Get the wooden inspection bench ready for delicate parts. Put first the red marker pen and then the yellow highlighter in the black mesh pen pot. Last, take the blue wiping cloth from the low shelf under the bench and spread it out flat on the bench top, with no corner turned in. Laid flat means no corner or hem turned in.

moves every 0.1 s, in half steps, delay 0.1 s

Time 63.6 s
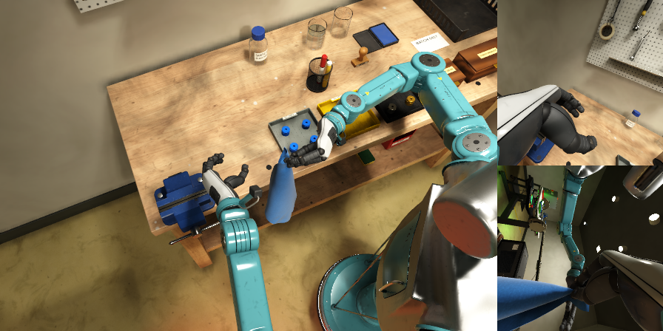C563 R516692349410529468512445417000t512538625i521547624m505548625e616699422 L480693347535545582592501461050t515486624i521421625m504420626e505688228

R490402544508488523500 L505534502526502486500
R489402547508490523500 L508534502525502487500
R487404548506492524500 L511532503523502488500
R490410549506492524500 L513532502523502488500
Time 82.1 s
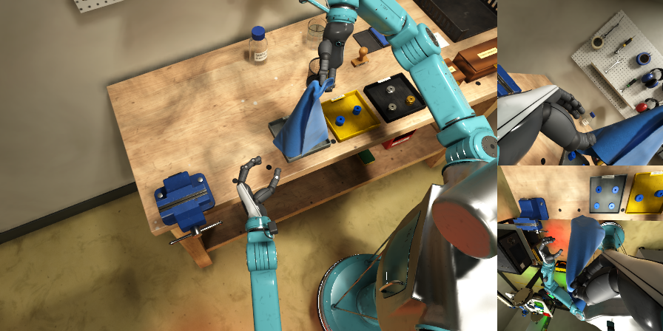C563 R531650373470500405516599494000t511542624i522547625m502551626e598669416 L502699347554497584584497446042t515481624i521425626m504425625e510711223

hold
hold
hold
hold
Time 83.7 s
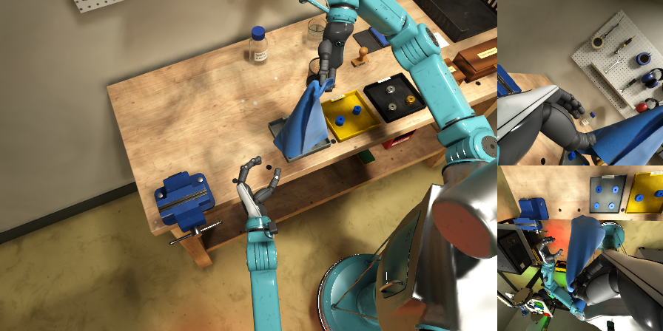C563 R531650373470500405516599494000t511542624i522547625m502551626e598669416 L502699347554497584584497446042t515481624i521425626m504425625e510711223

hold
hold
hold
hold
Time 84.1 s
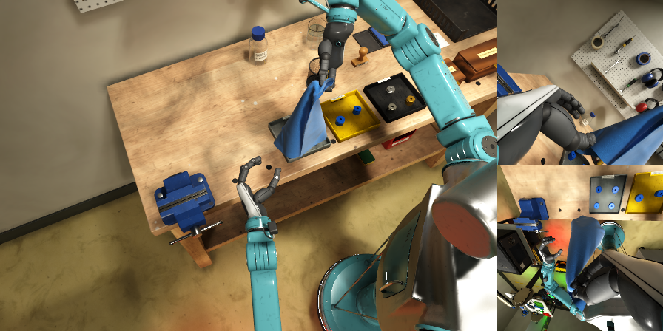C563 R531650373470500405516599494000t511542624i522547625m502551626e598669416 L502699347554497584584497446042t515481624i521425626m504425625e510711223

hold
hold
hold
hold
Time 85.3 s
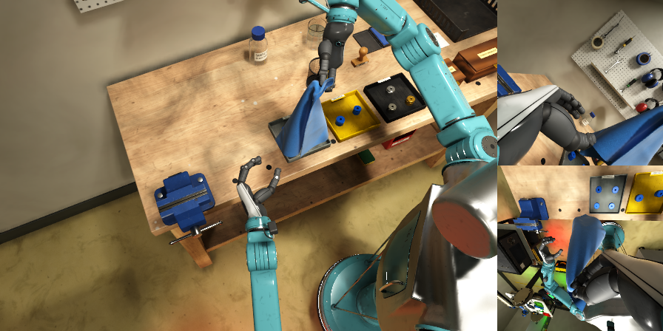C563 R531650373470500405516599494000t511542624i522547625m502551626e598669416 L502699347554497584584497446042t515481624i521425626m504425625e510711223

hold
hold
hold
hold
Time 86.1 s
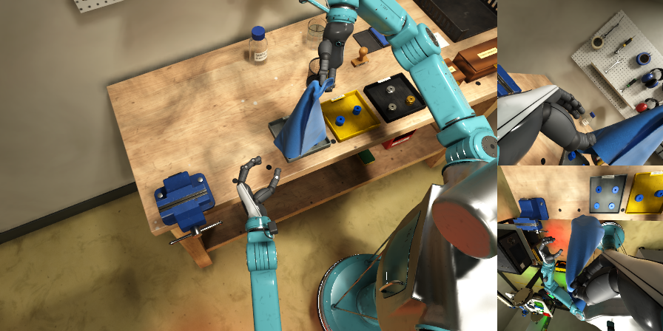C563 R531650373470500405516599494000t511542624i522547625m502551626e598669416 L502699347554497584584497446042t515481624i521425626m504425625e510711223

hold
hold
hold
hold
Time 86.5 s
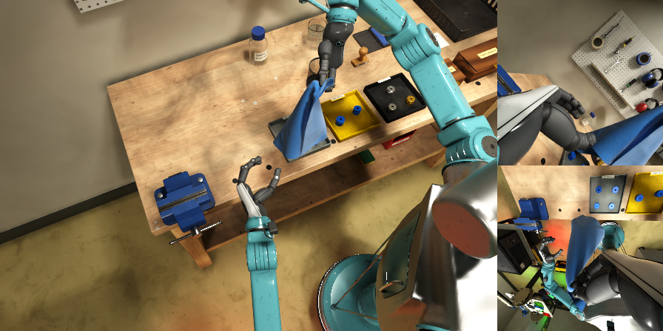C563 R531650373470500405516599494000t511542624i522547625m502551626e598669416 L502699347554497584584497446042t515481624i521425626m504425625e510711223

hold
hold
hold
hold
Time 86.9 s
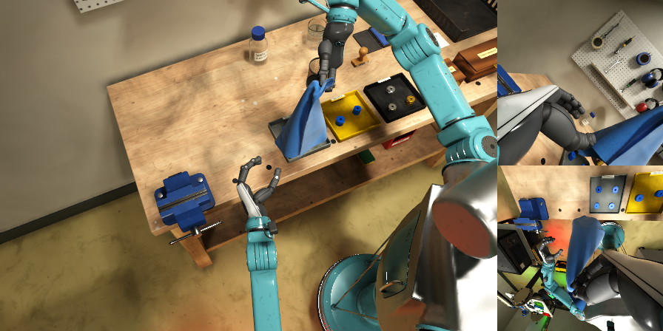C563 R531650373470500405516599494000t511542624i522547625m502551626e598669416 L502699347554497584584497446042t515481624i521425626m504425625e510711223

hold
hold
hold
hold
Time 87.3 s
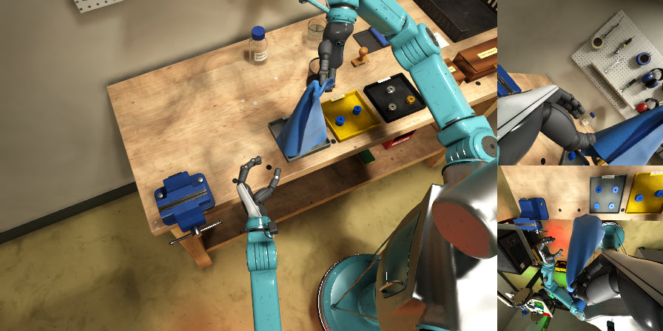C563 R531650373470500405516599494000t511542624i522547625m502551626e598669416 L502699347554497584584497446042t515481624i521425626m504425625e510711223

hold
hold
hold
hold
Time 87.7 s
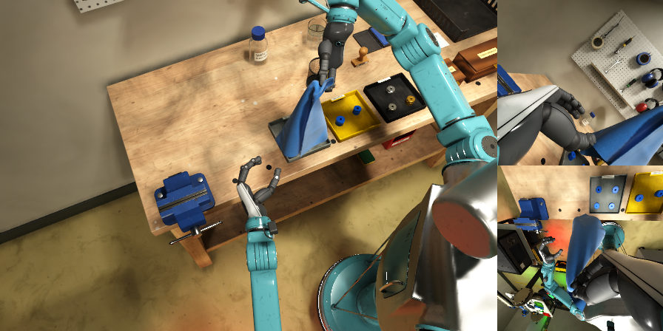C563 R531650373470500405516599494000t511542624i522547625m502551626e598669416 L502699347554497584584497446042t515481624i521425626m504425625e510711223

hold
hold
hold
hold
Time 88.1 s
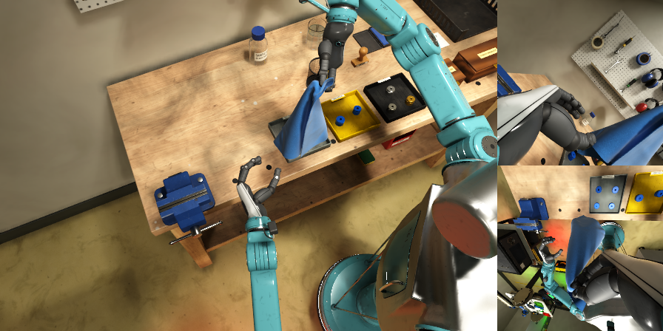C563 R531650373470500405516599494000t511542624i522547625m502551626e598669416 L502699347554497584584497446042t515481624i521425626m504425625e510711223

hold
hold
hold
hold
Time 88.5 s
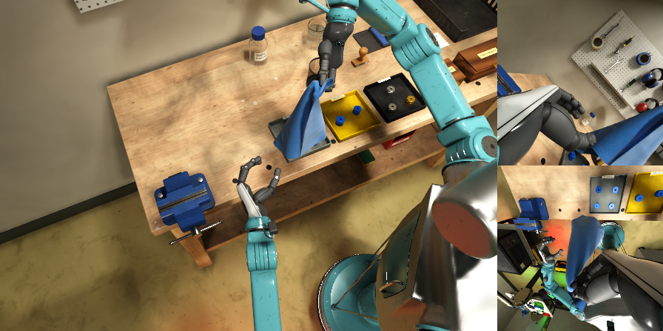C563 R531650373470500405516599494000t511542624i522547625m502551626e598669416 L502699347554497584584497446042t515481624i521425626m504425625e510711223

hold
hold
hold
hold
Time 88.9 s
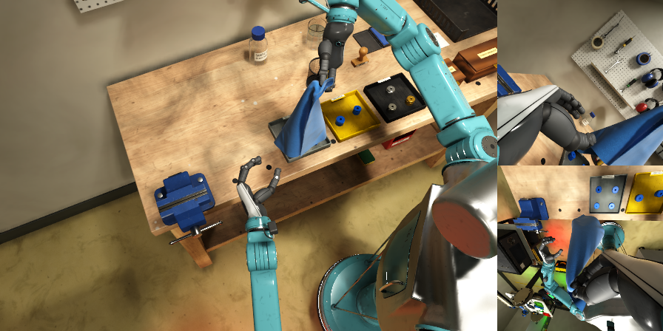C563 R531650373470500405516599494000t511542624i522547625m502551626e598669416 L502699347554497584584497446042t515481624i521425626m504425625e510711223

hold
hold
hold
hold
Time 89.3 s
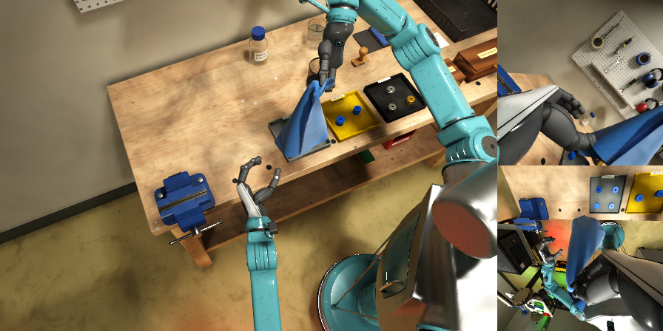C563 R531650373470500405516599494000t511542624i522547625m502551626e598669416 L502699347554497584584497446042t515481624i521425626m504425625e510711223

hold
hold
hold
hold
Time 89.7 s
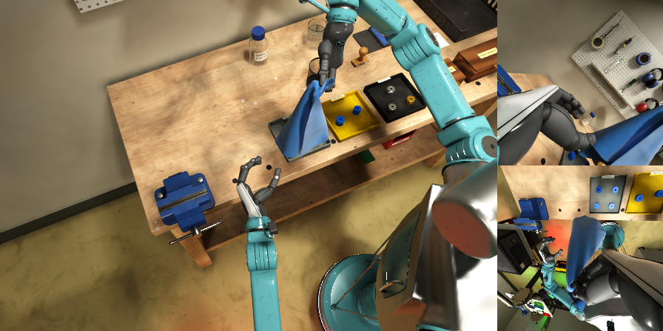C563 R531650373470500405516599494000t511542624i522547625m502551626e598669416 L502699347554497584584497446042t515481624i521425626m504425625e510711223

hold
hold
hold
hold
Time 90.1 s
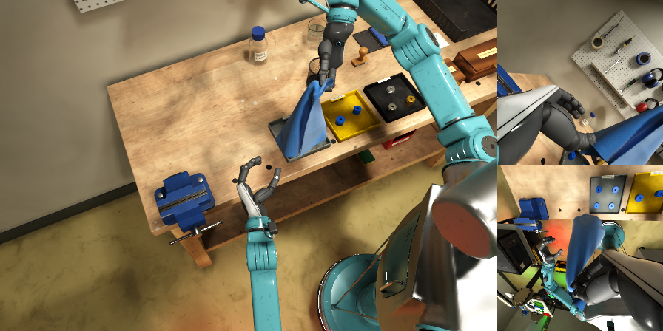C563 R531650373470500405516599494000t511542624i522547625m502551626e598669416 L502699347554497584584497446042t515481624i521425626m504425625e510711223

hold
L526498506500508500500t500495500i500505500m500505500
L551498511499516503500t500494500e481434503
L560496513498520505500t500498500i500502500m500502500e478412510
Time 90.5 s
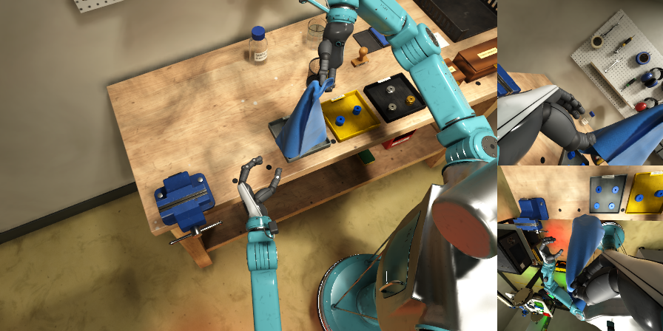C563 R531650373470500405516599494000t511542624i522547625m502551626e598669416 L504699347556497583583497444040t515481624i521426626m504426625e509710224

L559498511498518505500t500491498i500506498m500502499e484424513
L558500509499518503500t500499500i500502500m500502500e491446516
L548498508499516503500t500494499i500505499m500503499
L531500506t501488497i500508498m500505499
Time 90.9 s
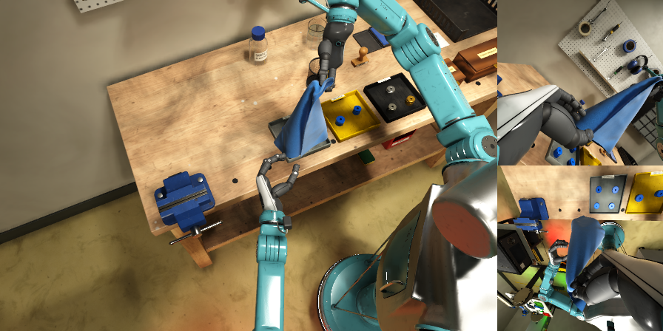C563 R531650373470500405516599494000t511542624i522547625m502551626e598669416 L517699349567499574574499433027t516473624i521432625m504430625e506695226

Lt500502500i500499500m500500501
Lt499506501m500498501
hold
Li500498501m500499500
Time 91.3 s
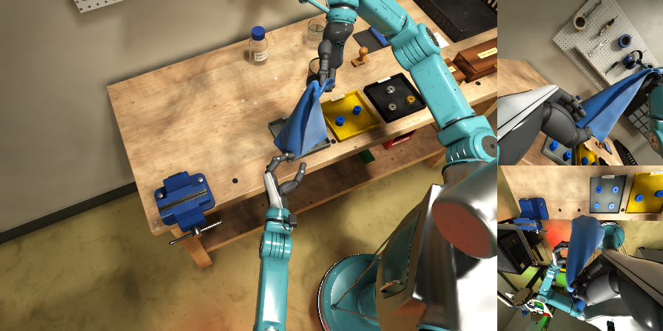C563 R531650373470500405516599494000t511542624i522547625m502551626e598669416 L521699350570500572572500430025t515472623i521433625m504432625e506692228

hold
hold
hold
hold
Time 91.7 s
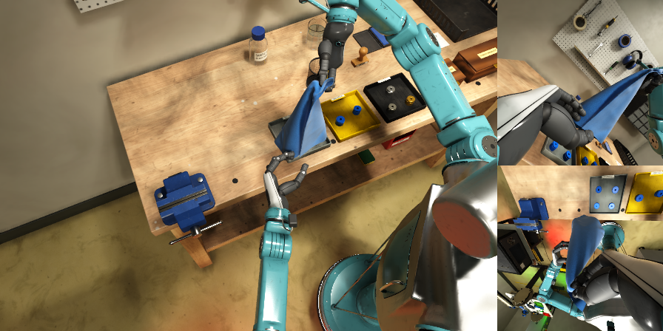C563 R531650373470500405516599494000t511542624i522547625m502551626e598669416 L521699350570500572572500430030t515475624i521431626m504431625e506692228

hold
hold
hold
hold
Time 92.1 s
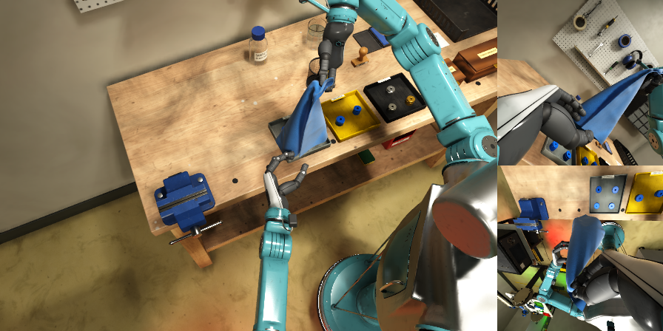C563 R531650373470500405516599494000t511542624i522547625m502551626e598669416 L521699350570500572572500430030t515475624i521431626m504431625e506692228

hold
hold
hold
L525500512
L524500514500494500500e525638509
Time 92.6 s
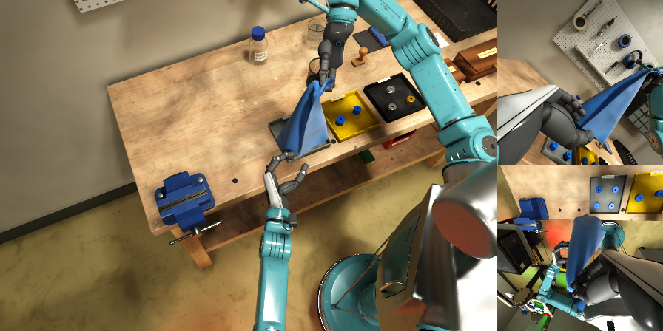C563 R531650373470500405516599494000t511542624i522547625m502551626e598669416 L521699351570500572572500430030t515475624i521431626m504431625e506692228

L512500509498488501500e535636515
L507498508501484502500
L514500508503486501500
L515500507502486499500
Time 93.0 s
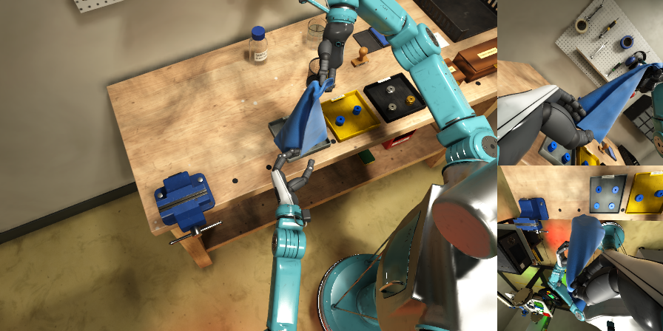C563 R531650373470500405516599494000t511542624i522547625m502551626e598669416 L525699353563501577577500437030t515475624i521431626m504431625e512719231

L517500507500488500500
L518500504500492500500
L520500503500492500500
L519500501500492500500
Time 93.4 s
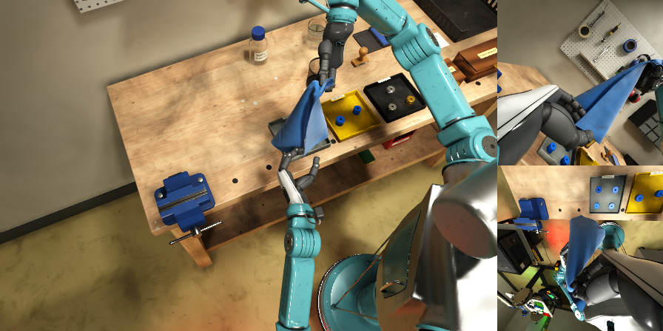C563 R531650373470500405516599494000t511542624i522547625m502551626e598669416 L529699354557501582582500443030t515475624i521431626m504431625e518730235

L519498501502492499500
L519500501500492500500
hold
hold
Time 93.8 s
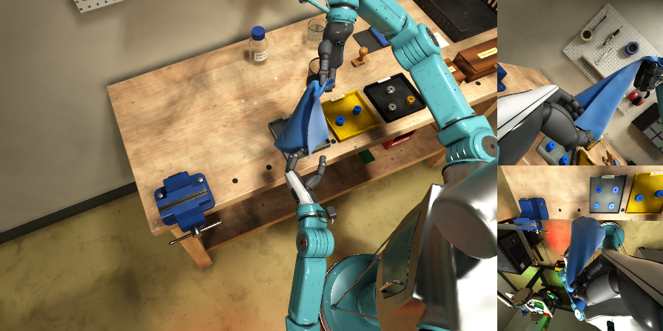C563 R531650373470500405516599494000t511542624i522547625m502551626e598669416 L532699355552501585585500448030t515475624i521431626m504431625e524737239

hold
hold
hold
hold
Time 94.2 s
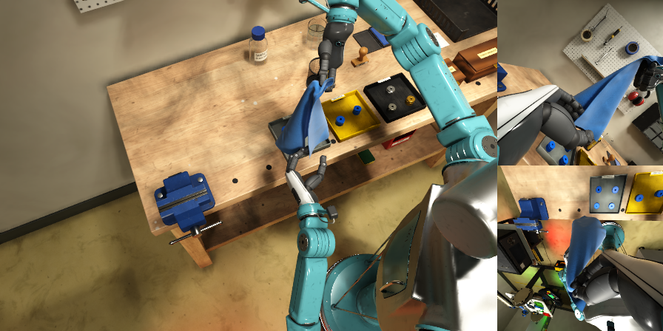C563 R531650373470500405516599494000t511542624i522547625m502551626e598669416 L532699355552501585585500448030t515475624i521431626m504431625e524737239

hold
hold
hold
hold
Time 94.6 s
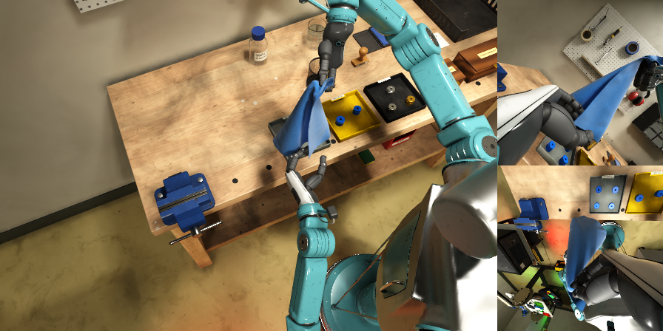C563 R531650373470500405516599494000t511542624i522547625m502551626e598669416 L532699355552501585585500448030t515475624i521431626m504431625e524737239

hold
hold
hold
hold
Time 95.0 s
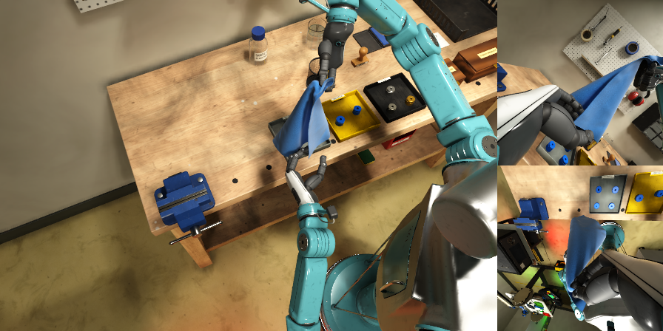C563 R531650373470500405516599494000t511542624i522547625m502551626e598669416 L532699355552501585585500448030t515475624i521431626m504431625e524737239

hold
hold
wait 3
L505500504502500499500
L508500511
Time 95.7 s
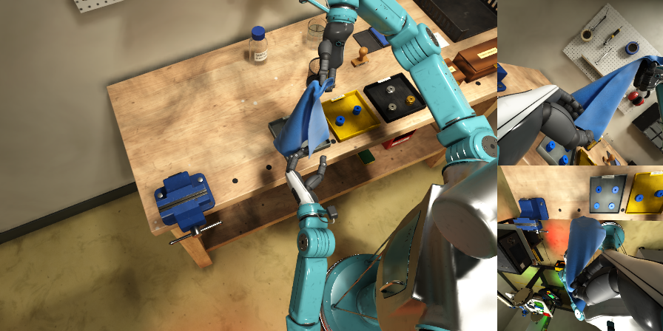C563 R531650373470500405516599494000t511542624i522547625m502551626e598669416 L532699355552501585585500448030t515475624i521431626m504431625e524737239

L509502513
L507502512
L505500509
hold
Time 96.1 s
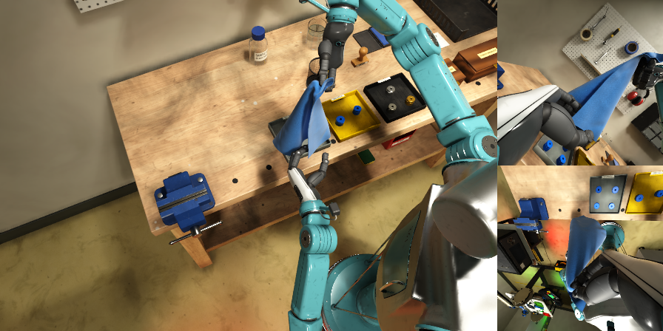C563 R531650373470500405516599494000t511542624i522547625m502551626e598669416 L534699357552500585585500448030t515475624i521431626m504431625e525739242

hold
hold
hold
hold
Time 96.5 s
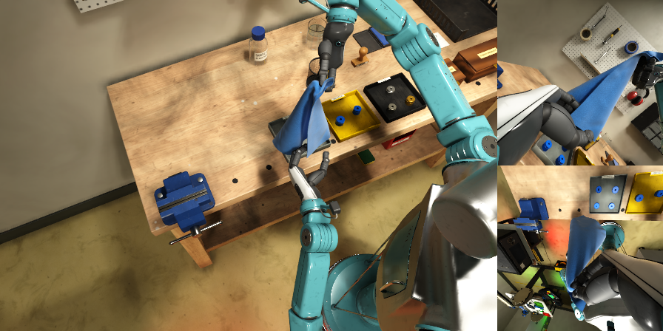C563 R531650373470500405516599494000t511542624i522547625m502551626e598669416 L534699358552500585585500448030t515475624i521431626m504431625e525739243

hold
hold
Li500502500m500501500
Lt500496501i500506500m500505500
hold
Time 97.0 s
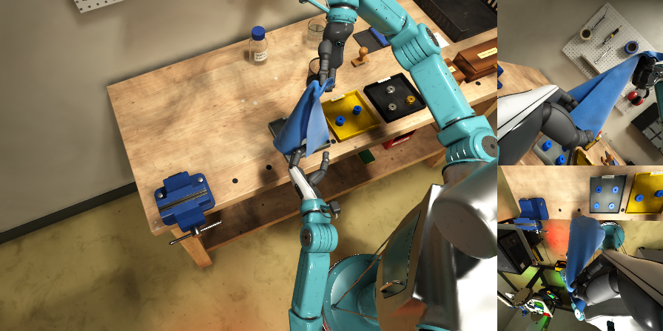C563 R531650373470500405516599494000t511542624i522547625m502551626e598669416 L534699358552500585585500448029t515475624i521432626m504431625e525739243

Lt500496500i500506500m500505500
Lt500494500i500506500m500505500
Li500506500m500505500
Lt500495500i500506500m500505500
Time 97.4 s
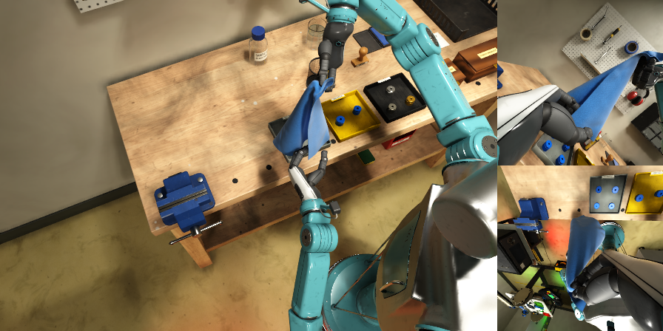C563 R531650373470500405516599494000t511542624i522547625m502551626e598669416 L534699358552500585585500448016t515469625i521440626m504438625e525739243

Lt500495500i500506500m500505500
Lt500494500i500507500m500505500
Lt500495500i500507499m500505500
Lt500494500i500508498m500506500
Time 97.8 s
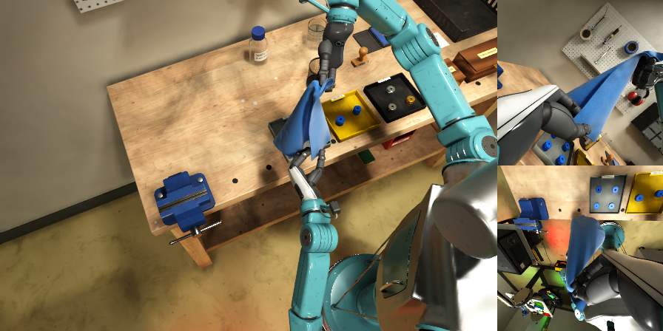C563 R531650373470500405516599494000t511542624i522547625m502551626e598669416 L534699358552500585585500448003t515463625i521447626m504444626e525739243

Lt500494500m500506500
Lt500492499m500506499
Li499504499m500502499
Lt502480492i498513494m500506496
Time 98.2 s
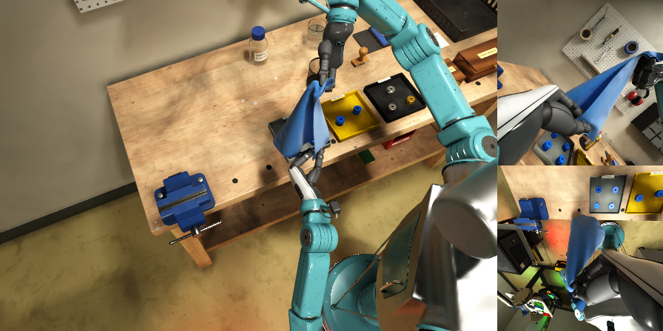C563 R531650373470500405516599494000t511542624i522548625m502551626e598669416 L534699358552500585585500448000t515461626i522449626m504450626e525739243

Lt504467484i497522489m501511494
Lt506460478i496527485m501513492
hold
Lt506462479
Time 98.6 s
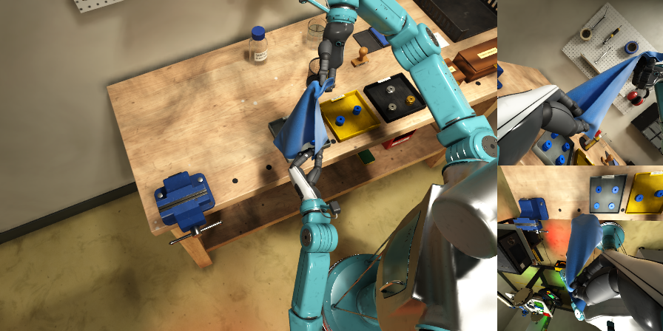C563 R531650373470500405516599494000t511542624i522548625m502551626e598669416 L534699358552500585585500448000t514459625i522450625m505450625e525739243

hold
Li496525486
hold
hold
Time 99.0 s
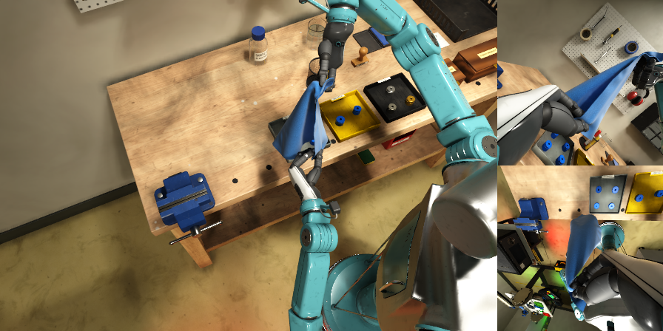C563 R531650373470500405516599494000t511542624i522548625m502551626e598669416 L534699358552500585585500448000t513458625i522452625m505450625e525739243

hold
hold
hold
hold
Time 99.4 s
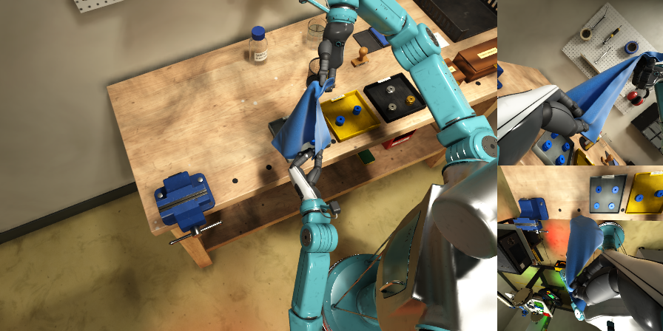C563 R531650373470500405516599494000t511542624i522548625m502551626e598669416 L534699358552500585585500448000t513458625i522452625m505450625e525739243

hold
R492502507489504497500 L487496501499498503500
R484504513480510493500 L472490504498498508500
R478504519474514489500 L461486508496498514500
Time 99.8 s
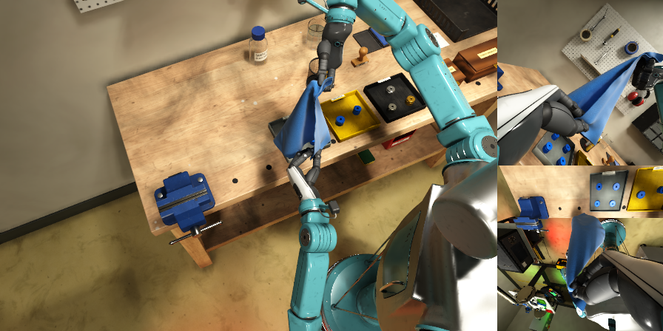C563 R530650374467495406518598489000t511542624i522548625m502551626e598670417 L532698358551501586586501449000t513458625i522452625m505450625e525738243

R477504520471516489500 L456482508494498515500
R475504521469518490500 L455480506494496515500
R473504522468518488500 L454480507494494515500
R470504521468516488500 L454478507493494515500
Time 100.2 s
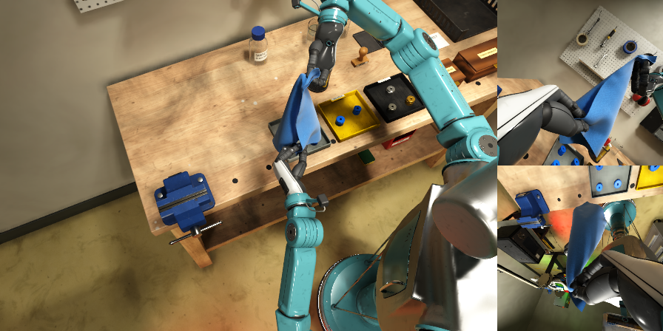C563 R524650378455478413523591465000t511542624i522548625m502551626e599675418 L523695360549510587586509450000t513458625i522452625m505449625e518729242

R469504522468516488500 L455478506492494514500
R470504524467516486500 L455480506492492514500
R470502524467516486500 L455480506490492515500
R467500523470516487500 L455476506490492515500
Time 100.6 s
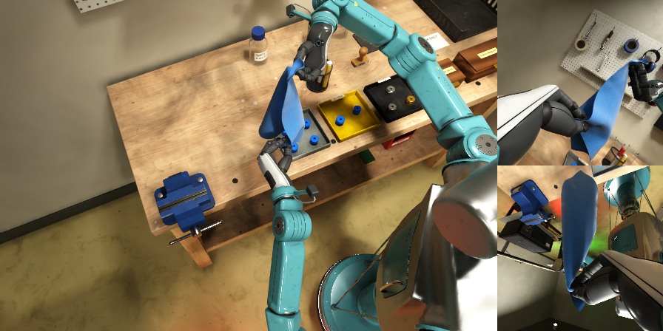C563 R517650384442464427526577442000t511542624i522548625m502551626e600680419 L513691361543520588587515454000t512458625i522452625m505449625e513720243

R463500525470516487500 L455476504491490512500
R463500525468516488500 L455476504491490512500
R463500525467516486500 L455474506489490513500
R462498526469516485500e497508499 L457472505489490513500
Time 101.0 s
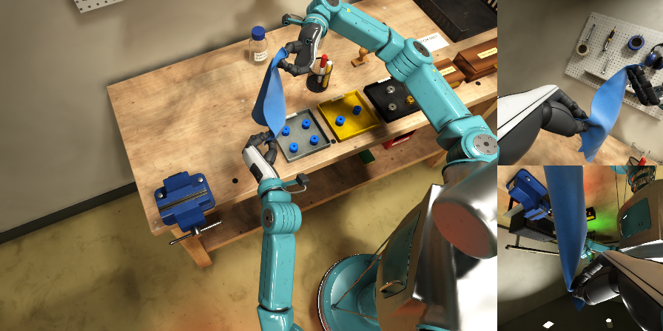C563 R508650390430455444524558423000t511542624i522548625m502551626e599684419 L502686362535531589588521458000t512458625i522452625m505449625e509711244

R460498527469516485500e495504498 L456474503489490513500
R459498525469516485500 L455472504489488513500
R457500526469516485500t509536481 L455470506487488514500
R457500526470516487500 L457470505487488514500
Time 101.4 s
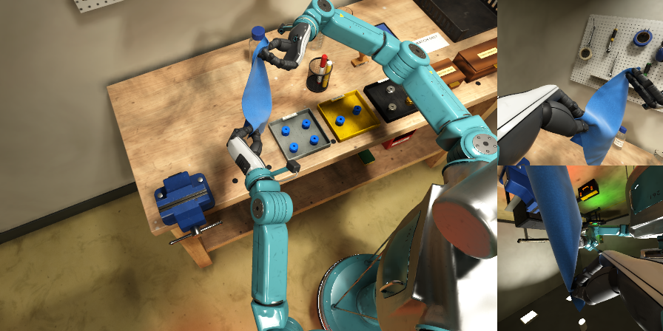C563 R499649396420453464520536409000t511542624i522548625m502551626e598686419 L492680364524541588589526463000t512458625i522452625m505449625e507701246

R455500527469516485500 L455470506488486511500
R454500525469516485500 L455468506488486511500
R453500523469516485500 L457466505487486514500
R453502523469516485500 L457466505487486514500
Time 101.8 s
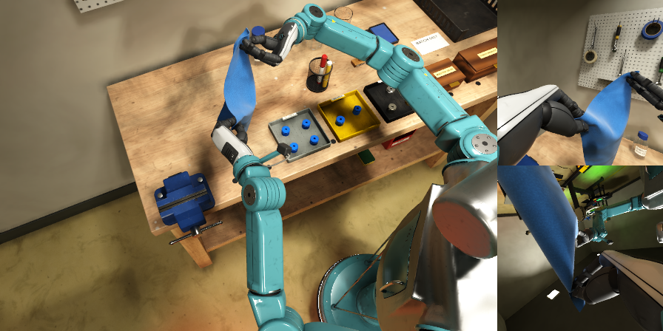C563 R489649403412456485511512401000t511542624i522548625m502551627e594688417 L482674365512551585590531469000t512458625i522452625m505449625e507691250

R452502524469516485500 L457466505489486513500
R453502526469516485500m504484491 L457466505490486515500
R453502523469516485500 L457466505488484516500
R453504523469516485500 L459466504490484515500
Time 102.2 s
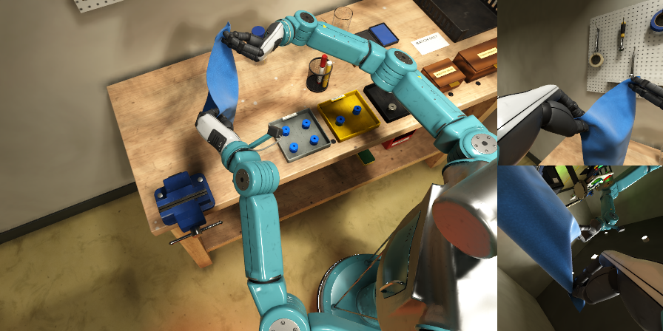C563 R478650409406465505500488401000t511542624i522548625m502551627e590688415 L472667366497559581589538475000t512458625i522452625m505449625e508682256

R452504521469516485500 L462466505491484516500
R452506521470518487500 L461466503491484516500
R452506521470518487500 L461466503493484515500
R454508521470518487500 L462466502493484517500
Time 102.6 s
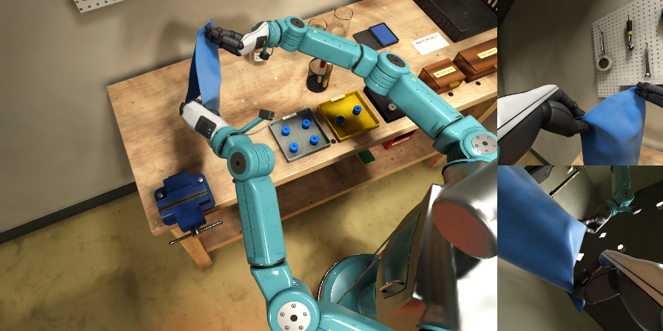C563 R467652414405478523485466407000t511542624i522548625m502551627e584688412 L463660367481564575587547482000t512458624i521452625m505449625e511674262

R456508520470518487500 L466468500493486517500
R465506515476516490500 L472474499496490514500
R474504512485514493500 L479482500500492512500
R487504509491508496500 L490490499499494507500
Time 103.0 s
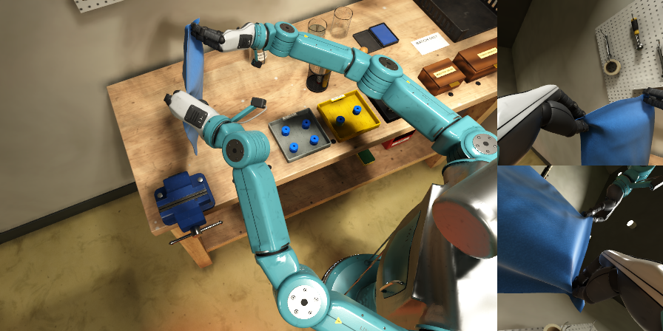C563 R459654418407492537471451418000t511542624i522548625m502551627e578686407 L455653367468563570582555488000t512458624i521452625m505449625e515668267

hold
hold
L498500496
hold
